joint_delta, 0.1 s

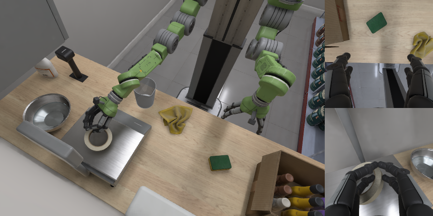R joints 4 48 29 20 146 47 -77, 892 -310 188, 82 -29 -50, -34 -94 -1, 0, tips 18 -8 146, 18 5 146, -18 14 147, -18 -16 147. L joints 5 30 86 2 107 163 -168, 588 241 243, 0 0 -100, 0 -100 0, 126, tips 18 74 147, 18 -74 147, -18 -74 147, -18 74 147. Torso joints 740. Camera 1083 86 909, -49 -21 -84, -46 89 5

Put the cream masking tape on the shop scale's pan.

R503500480501501476514500t500503499i500496498m500496499r500506498 L500500501499500500500500
